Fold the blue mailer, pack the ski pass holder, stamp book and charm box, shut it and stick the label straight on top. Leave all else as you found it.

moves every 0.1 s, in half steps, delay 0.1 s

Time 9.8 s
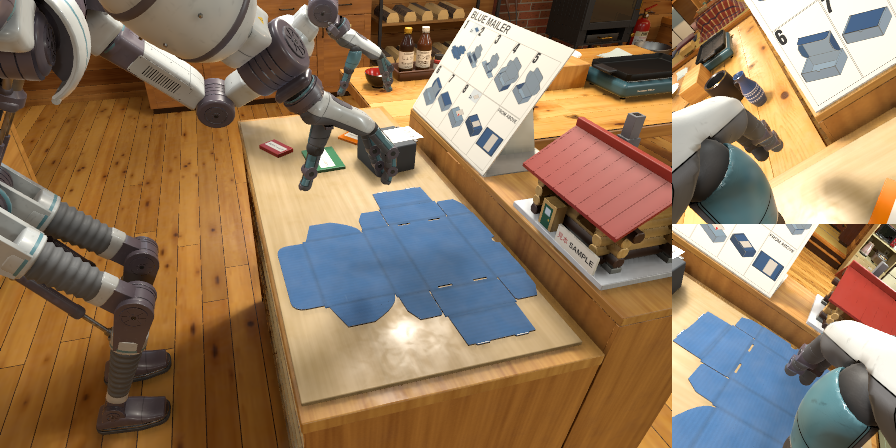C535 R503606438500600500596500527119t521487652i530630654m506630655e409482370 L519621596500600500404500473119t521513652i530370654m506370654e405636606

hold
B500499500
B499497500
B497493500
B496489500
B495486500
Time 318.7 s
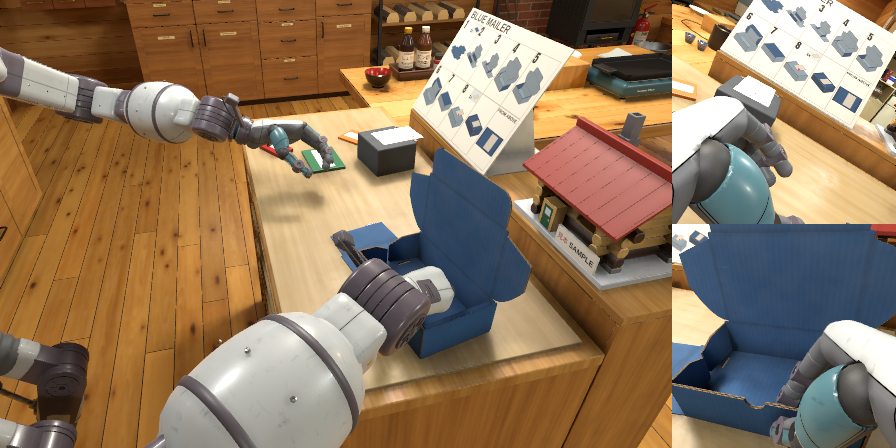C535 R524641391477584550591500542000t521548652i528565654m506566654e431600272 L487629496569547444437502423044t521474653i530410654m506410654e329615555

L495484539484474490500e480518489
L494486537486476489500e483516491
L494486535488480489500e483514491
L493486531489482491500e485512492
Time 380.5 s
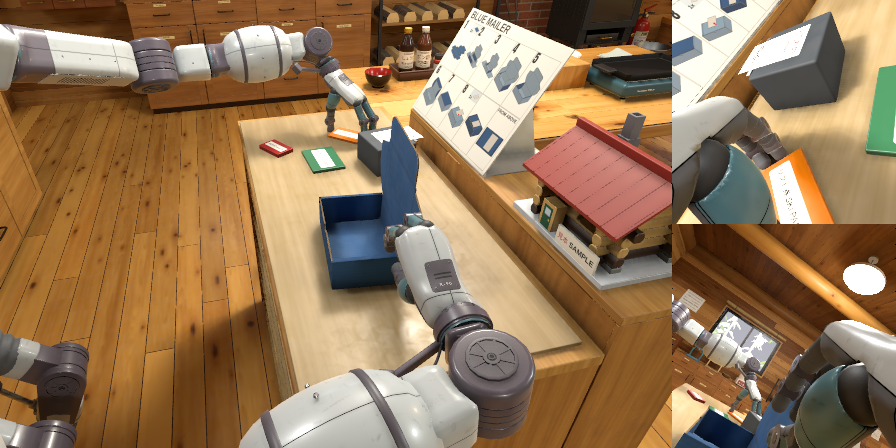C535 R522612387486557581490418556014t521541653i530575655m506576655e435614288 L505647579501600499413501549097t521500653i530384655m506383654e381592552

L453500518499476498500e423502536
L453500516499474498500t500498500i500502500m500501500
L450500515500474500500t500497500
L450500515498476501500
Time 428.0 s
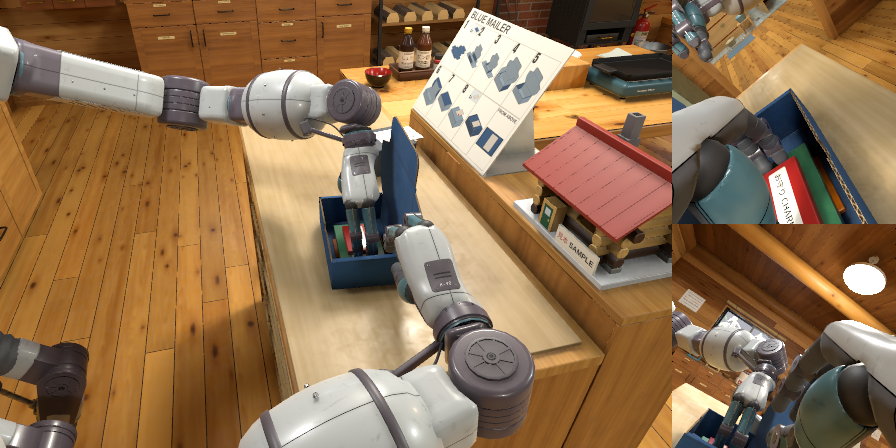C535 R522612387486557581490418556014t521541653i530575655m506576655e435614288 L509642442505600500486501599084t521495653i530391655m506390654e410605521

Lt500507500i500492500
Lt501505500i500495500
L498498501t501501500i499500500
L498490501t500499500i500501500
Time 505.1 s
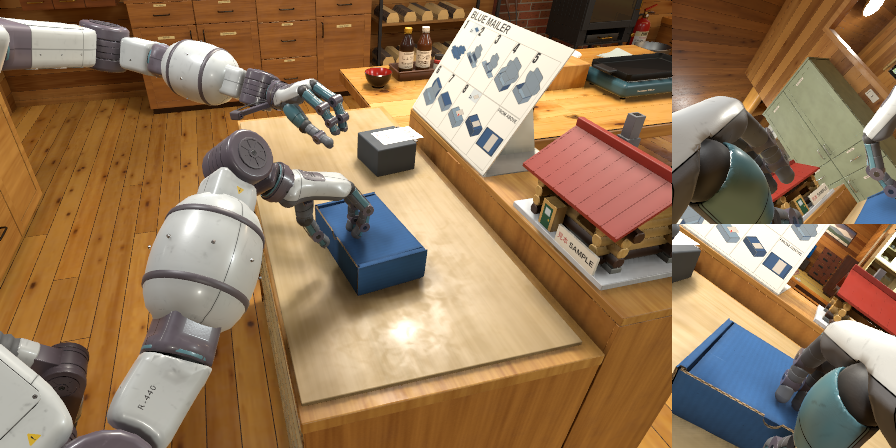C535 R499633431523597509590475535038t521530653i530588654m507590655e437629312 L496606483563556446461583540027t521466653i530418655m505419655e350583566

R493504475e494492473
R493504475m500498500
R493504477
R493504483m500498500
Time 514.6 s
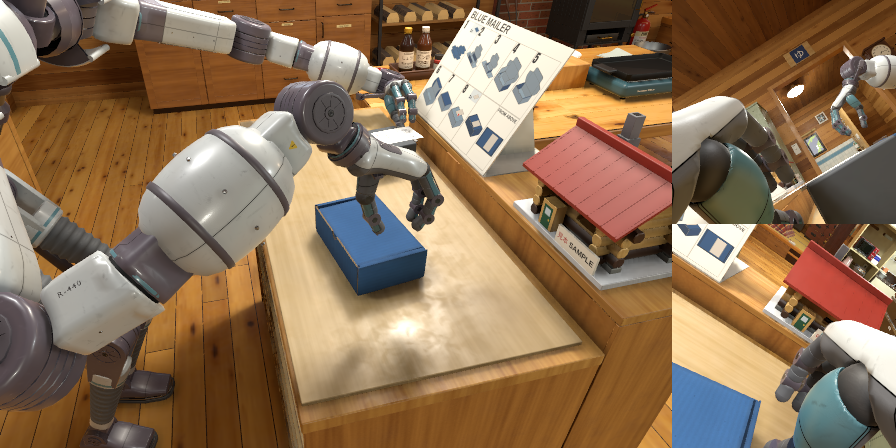C535 R524614414510599503596490526041t521527653i530589654m506589655e412605337 L543632556514552416491585551030t521468653i530417655m505417655e434591611

L504504478
L503504482
L503504489
L502502493
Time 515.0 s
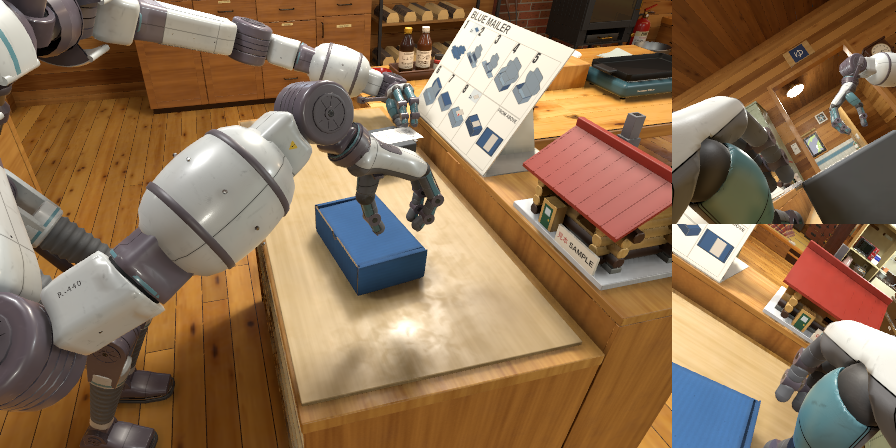C535 R524614414510599503596490526041t521527653i530589654m506589655e412605337 L544632552514552416491585551030t521468653i530417655m505417655e435592609

hold
L500500500
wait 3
Lt500497500i500504500m500504500
L498500499t500495500i500506500m500505500
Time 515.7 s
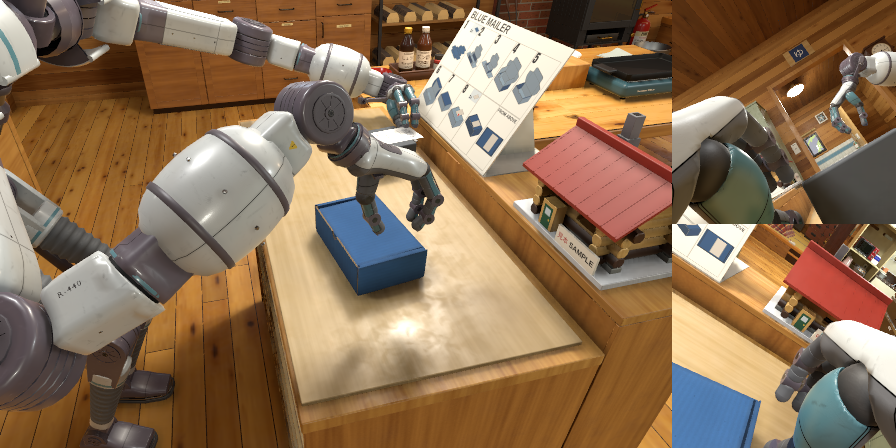C535 R524614414510599503596490526041t521527653i530589654m506589655e412605337 L544633552514552416491585551030t521468653i530417655m505417655e435592609

Li500506500m500505500
Lt500496500i500506500m500505500
Lt500497500i500506500m500505500
Lt500497500i500506500m500505500
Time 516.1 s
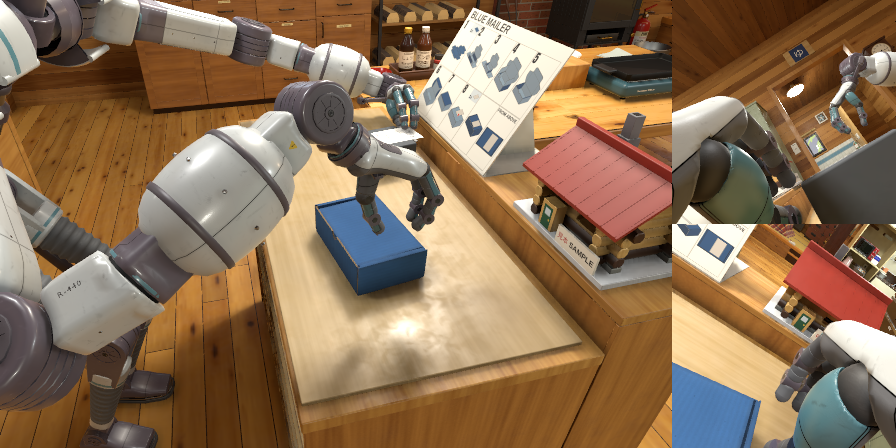C535 R524614414510599503596490526041t521527653i530589654m506589655e412605337 L544633551514552416491585551018t521462653i530424655m505423655e435592609

Lt500496501i500502500m500506500
Lt500496500i500501499m500506500
Lt500495500i500500499m500501500
Lt500494499
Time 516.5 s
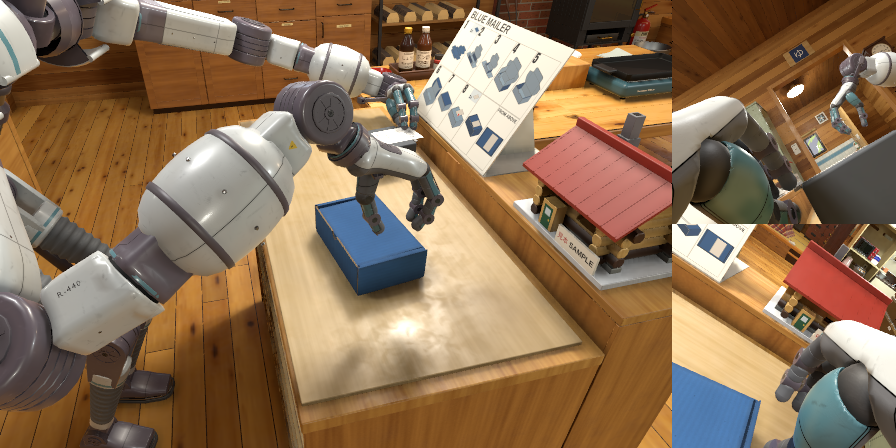C535 R523614414510599503596490526041t521527653i530589654m506589655e412605337 L544632551514552416491586551010t521458653i530427655m505428656e435592609

Lt500495500
Lt500496500
Lt500496500
Lt500496500
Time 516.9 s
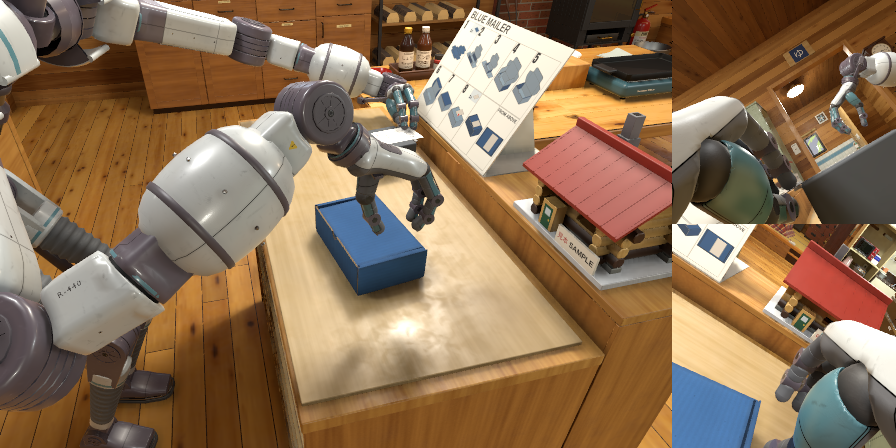C535 R524614414510599503596490526041t521527653i530589654m506589655e412605337 L544632551514552416491586551006t521452653i530426655m505427655e435592609

Lt500499500i500502500m501503499
L500500500t500496498i500504499m501504498
L501498498
L502494499t500495498i500505498m500505498
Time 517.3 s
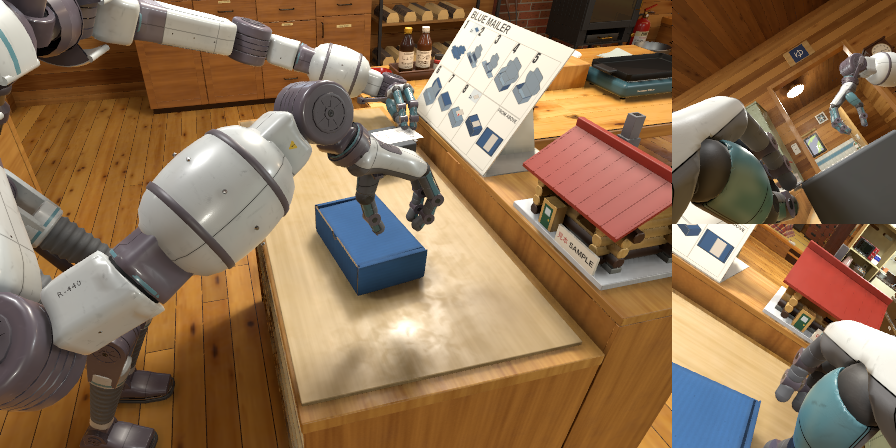C535 R524614414510599503596490526041t521527653i530589654m506589655e412605337 L544632551514552416491586551002t521450653i530427655m506427655e435592609

L500492500m500504499
L500488500t500496499
L499488498t501495499i500505499
L500490500t501494498
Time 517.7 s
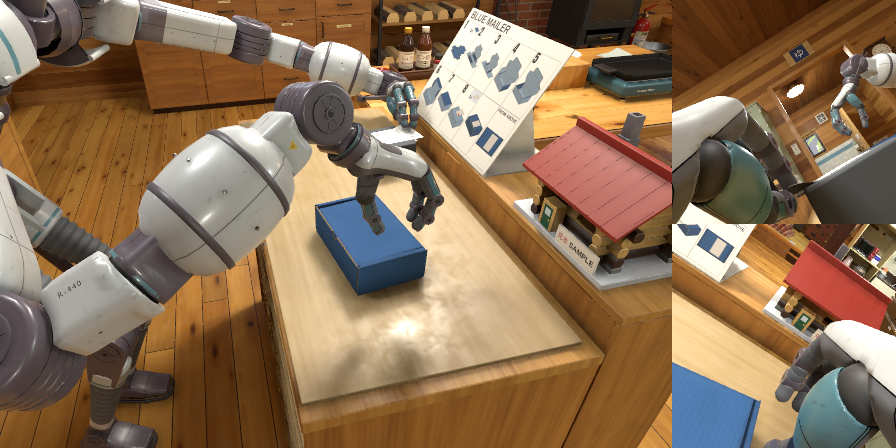C535 R524614414510599503596490526041t521527653i530589654m506589655e412605337 L544631551514552416491585551000t521448652i530429654m506430654e434591610

L501494502t501494498i500505499m500502499
L501496502t501493497m500503499
Lt501492497i499506498
Lt501491497
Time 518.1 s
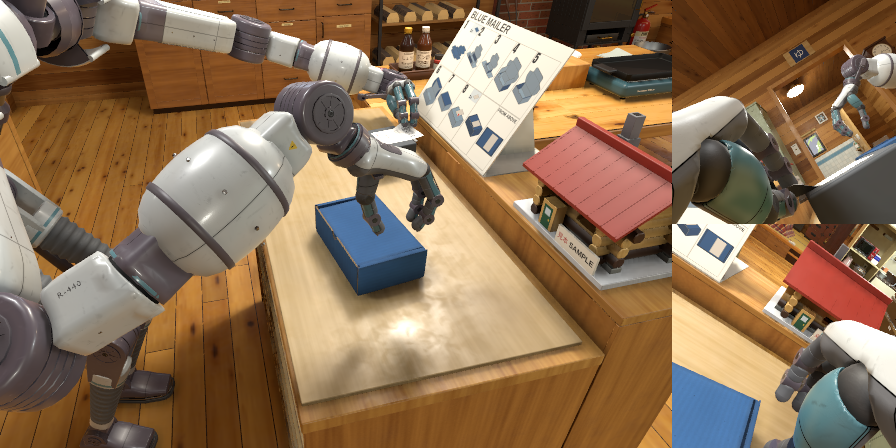C535 R524614414510599503596490526041t521527653i530589654m506589655e412605337 L544630551514552416491585551000t522447652i530430654m506431654e434591611

Li500507497m500503498
Lt501490496i500507497m500504498
L498496501t501489496i500508497
L496492499
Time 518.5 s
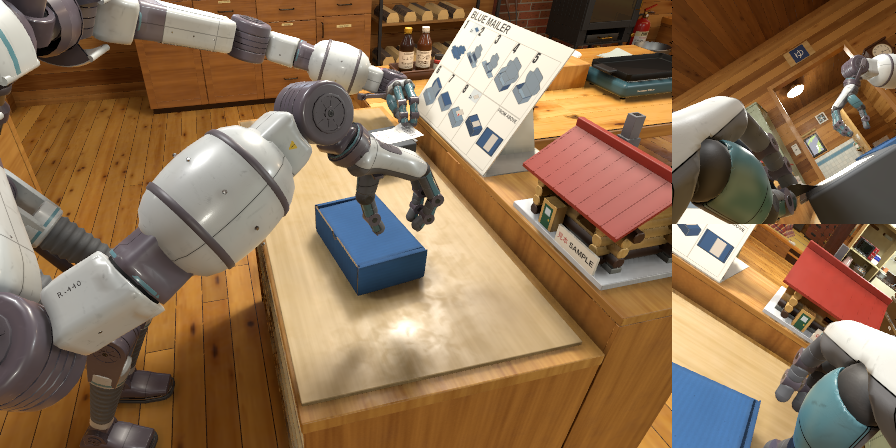C535 R524614414510599503596490526041t521527653i530589654m506589655e412605337 L544629551514552416491585551000t522447652i530430654m506431654e434590611

L493486498
L491484497
L493484498m501505498e495486512
L497486497
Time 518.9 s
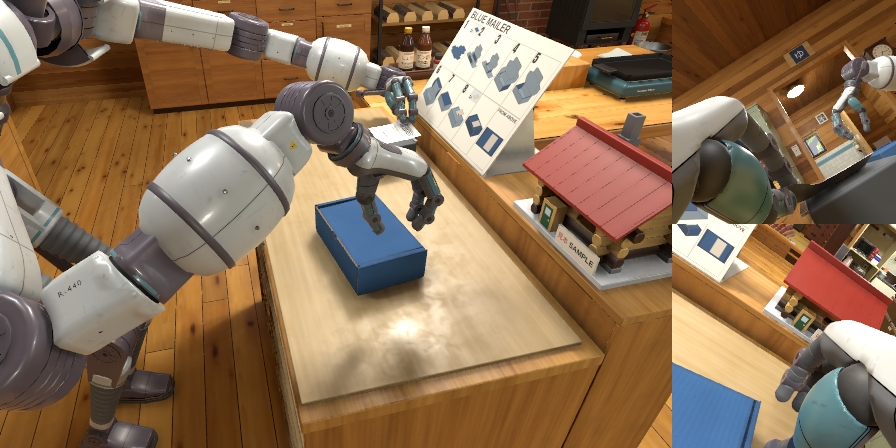C535 R524614415510599503596490526041t521527653i530589654m506589655e412605337 L543626551514552416491585551000t522446651i530430654m506431654e432588614

L496486495
L494488493
L493486498
L493486498
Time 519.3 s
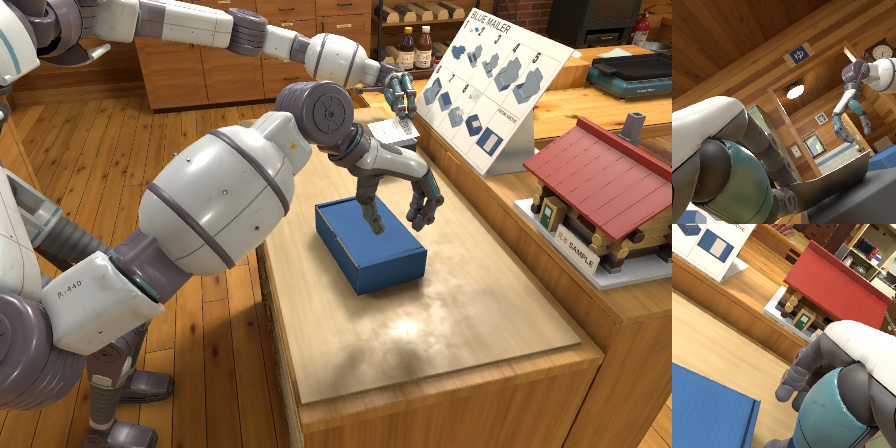C535 R524614414510599503596490526041t521527653i530589654m506589655e412604337 L542624549514552416491585551000t522446651i530430654m506431654e431587615

L495486497
L495486497
L495488497
hold
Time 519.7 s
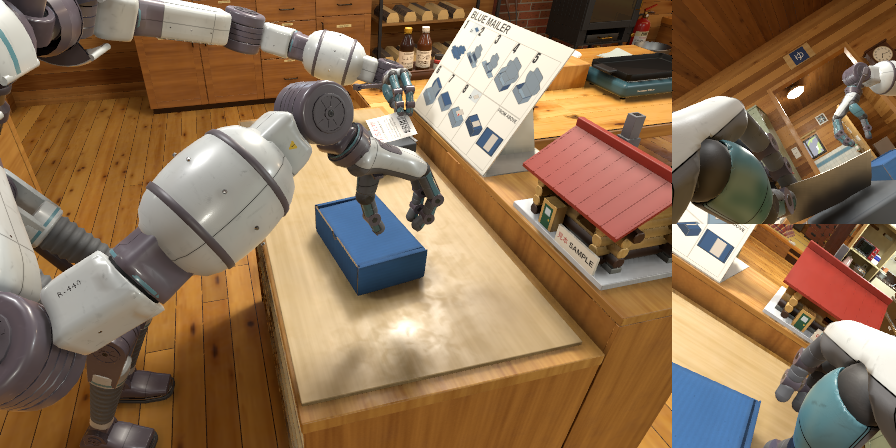C535 R524614414510599503596490526041t521527653i530589654m506589655e412604337 L541621549514552416491585551000t522446651i530430654m506431654e430586617

L498496501
hold
L500500500
hold
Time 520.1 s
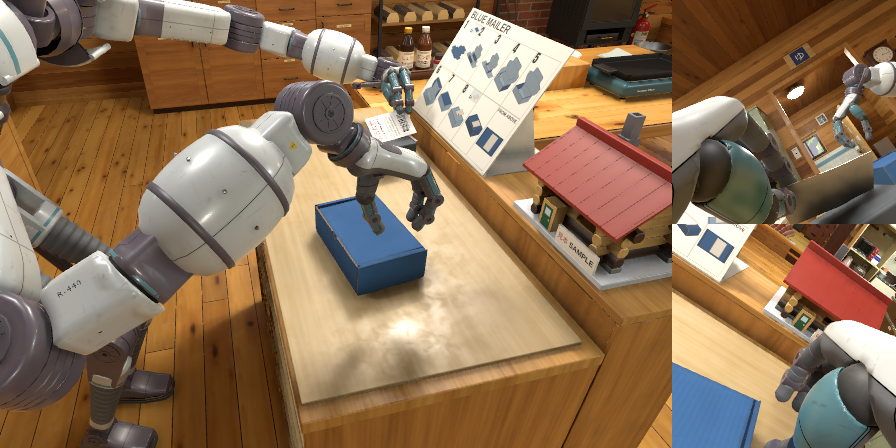C535 R524614414510599503596490526041t521527653i530589654m506589655e412604337 L540620549514552416491585551000t522446651i530430654m506431654e429585618

hold
hold
L500494500
L498486499
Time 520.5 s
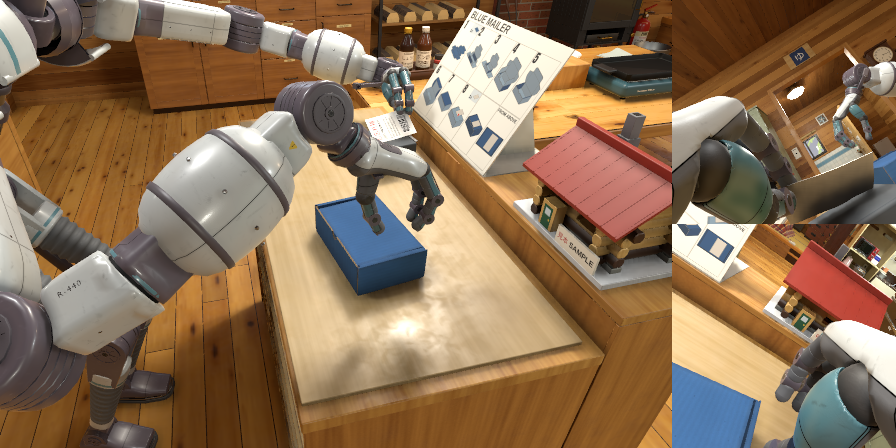C535 R524614414510599503596490526041t521527653i530589654m506589655e412604337 L540620549514552416491585551000t522446651i530430654m506431654e429585618

L496478499
L496476499
L493474498
L492476494
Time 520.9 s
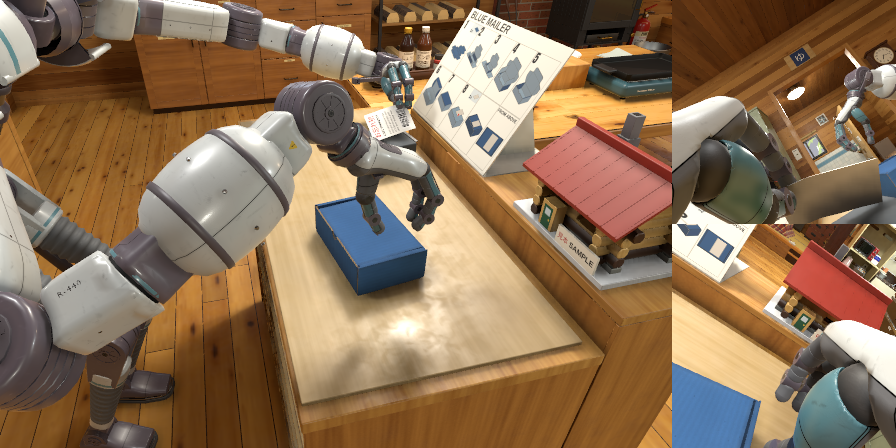C535 R524614414510599503596490526041t521527653i530589654m506589655e412604337 L540616549514552416491585551000t522446651i530430654m506431654e428584619

L490478495
L487478491
L486480488
L486484481
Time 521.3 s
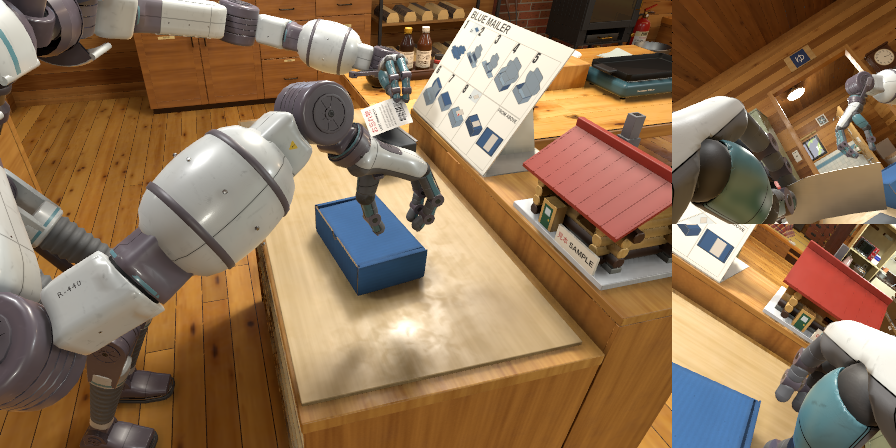C535 R524614414510599503596490526041t521527653i530589654m506589655e412604337 L537611547514552416491585551000t522446651i530430654m506431654e425582622

L487488479
L489490478
L487494479
L485496477
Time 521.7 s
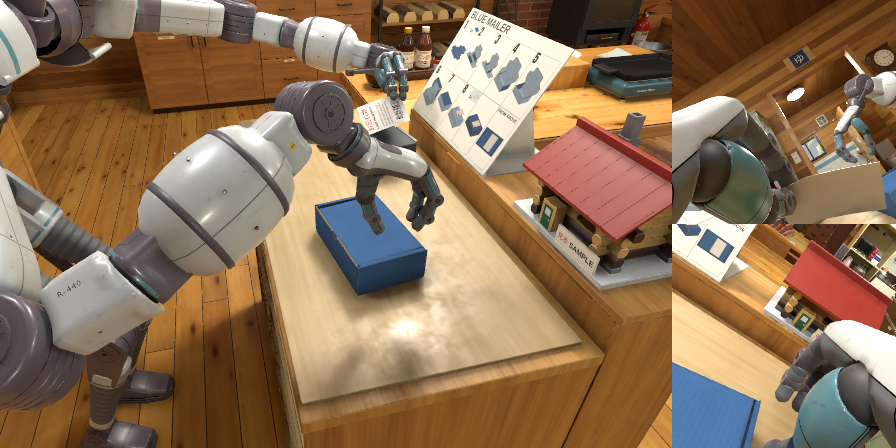C535 R524614414510599503596490526041t521527653i530589654m506589655e412604337 L535609543514552416491585551000t522446651i530430654m506431654e423581624

L489496483
L492496488
hold
hold
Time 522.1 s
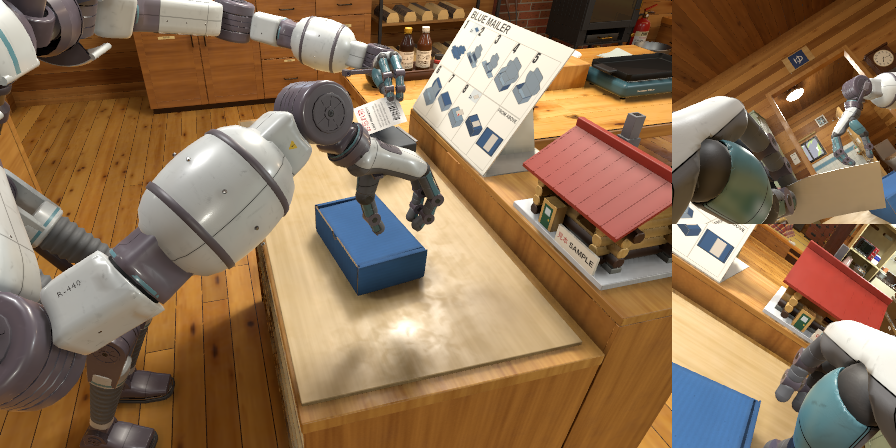C535 R524614414510599503596490526041t521527653i530589654m506589655e412604337 L533608539514552416491585551000t522446651i530430654m506431654e422580625

L500500500
hold
Rt500498500i500502500m500502500
R498502507t500495500i500505500m500505500
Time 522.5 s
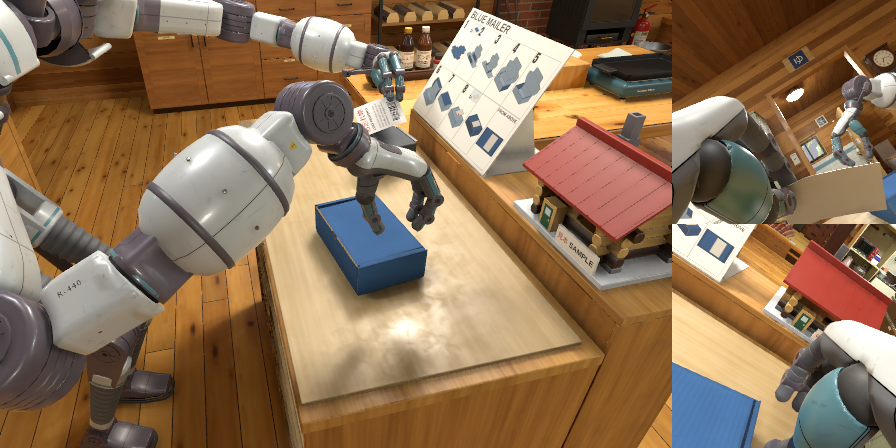C535 R524614414510599503596490526041t521527653i530589654m506589655e412604337 L533608539514552416491585551000t522446651i530430654m506431654e422580626

R498502513498498501500t500491500i500508500m500508500
R496504520499496502500t500489500i500510500m500510500
R496502522499494502500t500488500i500511500m500511500
R493504525499494504500t500488500i500511500m500511500
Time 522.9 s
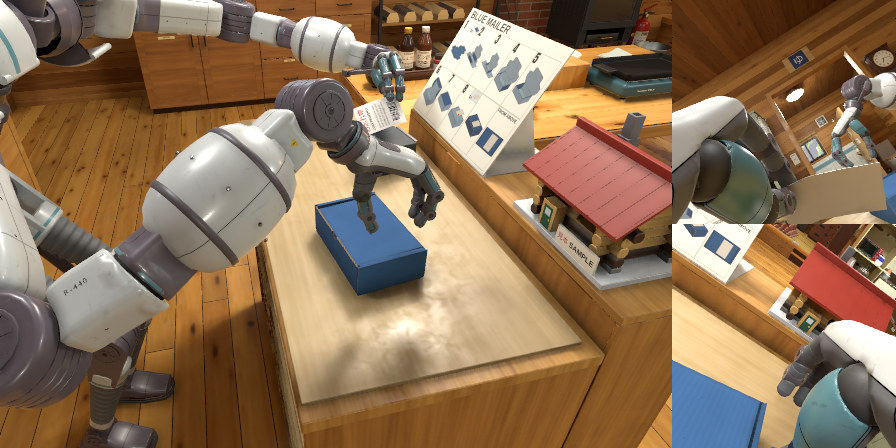C535 R523614417509600503596491528061t521518653i530598654m506599655e413605338 L533608539514552416491585551000t522446651i530430654m506431654e422580625

R491506526499496504500t500489500i500511500m500511500
R493508525499496504500t500489500i500511500m500511500
R494510523499494502500t501489500i500511500m500511500 Lt500490496
R494510523499494502500t501488500i500511500m500512500
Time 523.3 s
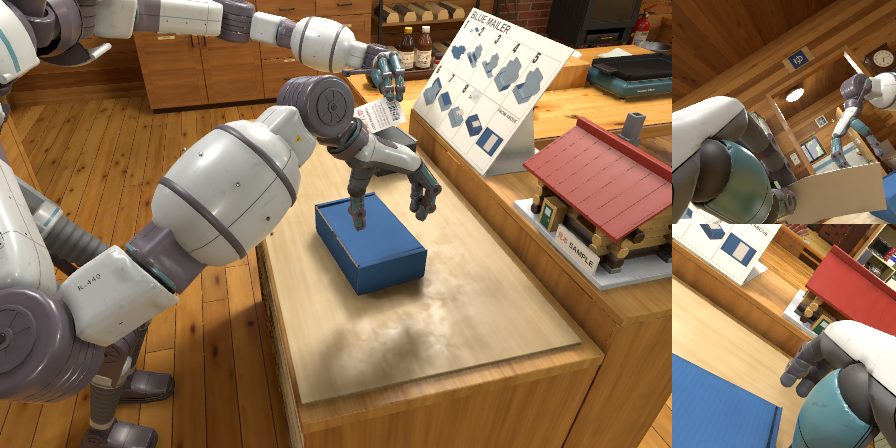C535 R521615422506600502595494531088t521504653i530613654m506613655e415606340 L532608539514552416491585551000t522446651i530430654m506431654e422580626

R492512523497494505500t500488500i500509501m500512500
R493510525497494505500t500489499i499507501m500511500
R492510523499494504500t500490497i500510497m500511498
R494512523t500490495i500511495m500511496
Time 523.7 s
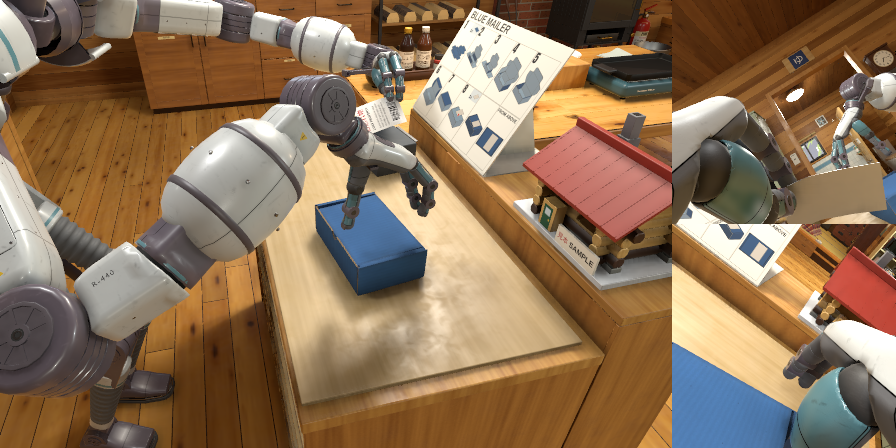C535 R520618427503600501593497536117t521488653i530625655m506627655e418607342 L533608539514552416491585551000t522446651i530431654m506431654e422580625

R494514521499496502500t500489494i500514493m500511494
R493518519t500489494i500510494m500511493
R493522517t501489494i500516491m500511493
R493524517i500512492
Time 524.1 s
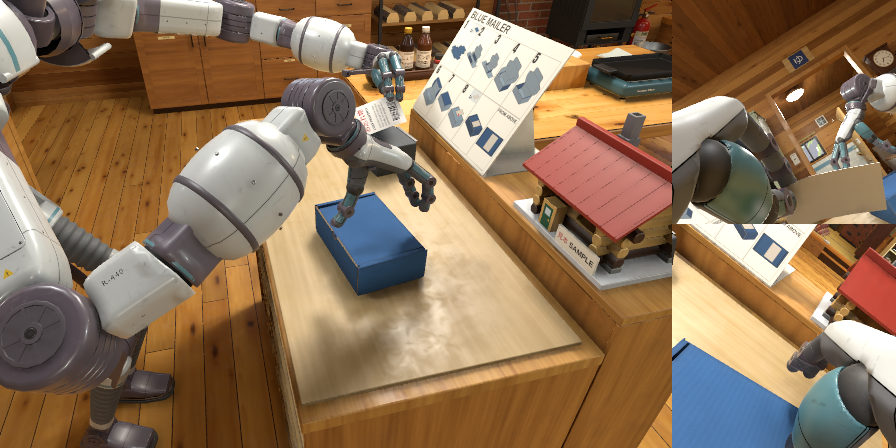C535 R518621431502600500593498538119t521475646i530636651m506641648e419609344 L533608539514552416491585551000t522446651i530431654m506431654e422580625

R494524514i500508494
R495518510t499499497
R498512507t499500499i500500499
R499504502
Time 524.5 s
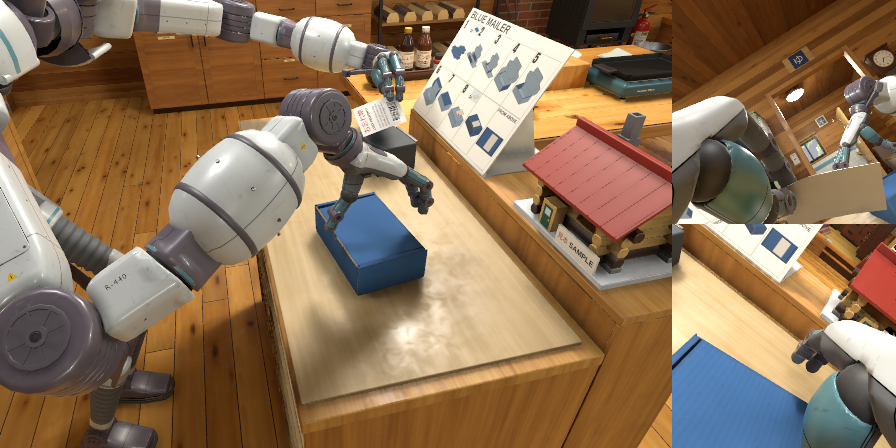C535 R517625434502600500593498538119t522470642i530645643m505647644e418611346 L533608539514552416491585551000t522446651i530431654m506431654e422580625

hold
R500500500
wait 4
R501500502
hold
hold
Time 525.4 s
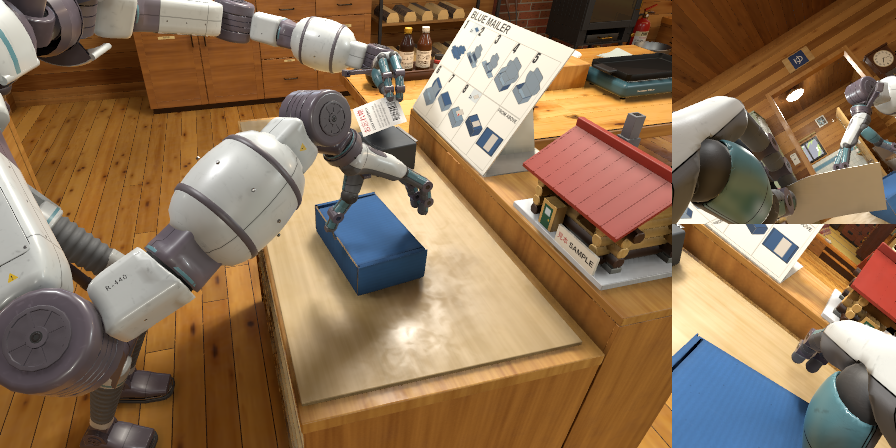C535 R517626434502600500593498538119t521470642i530646643m505647644e418612346 L532608539514552416491585551000t522446651i530431654m506431654e422580625

hold
R498508499
R498518499
R499528498
R502536499
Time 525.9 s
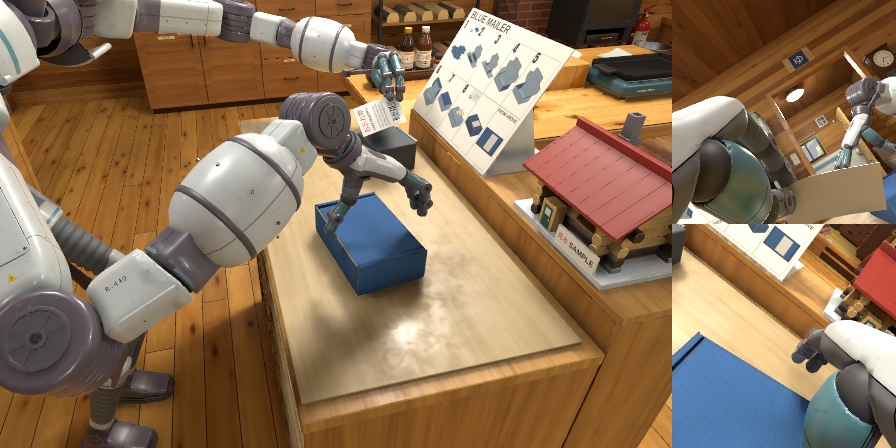C535 R517627434502600500593498538119t521470642i530646643m505647644e417612346 L532608539514552416491585551000t522446651i530431654m506431654e422580626

R501542502
R499542504
R499536502e489508497
R499524502
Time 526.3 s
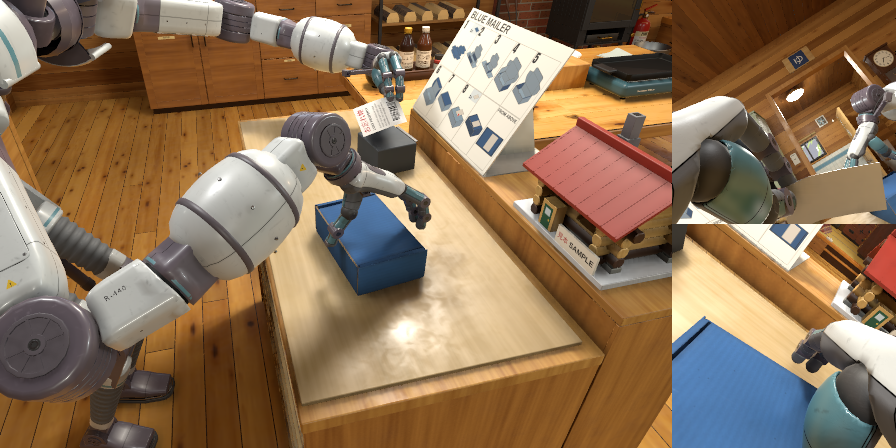C535 R517636435501600500593499538119t521470642i530646643m505647644e415615346 L533608539514552416491585551000t522446651i530431654m506431654e422580625

R500512500
hold
R500500500
hold
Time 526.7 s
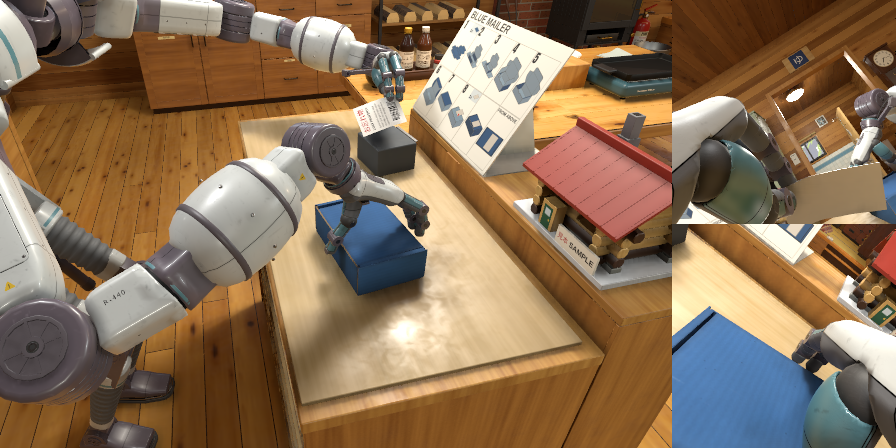C535 R517639435502600500593498538119t521470642i530646643m505647644e414616346 L533608539514552416491585551000t522446651i530431654m506431654e422580625

Rt500502501i500499501m500498501
Rt500505504i500495504m500494504
hold
Rt500503502i500494504m500495504
Rt500498498i500494504m500495504
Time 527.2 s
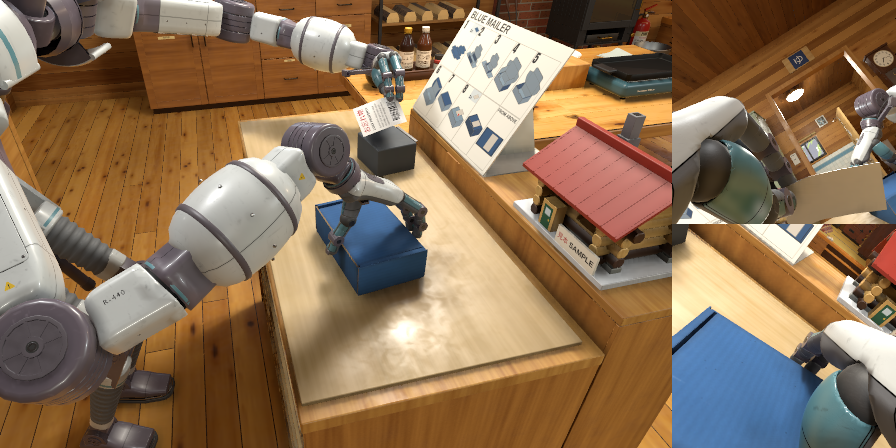C535 R517639435502600500593498538119t521473645i530641647m506641648e414616346 L532608539514552416491585551000t522446651i530431654m506431654e422580625

Ri500494503m500495503
Rt500497497i500494503m500494503
Ri500494503m500494503
Ri500501500m500495503
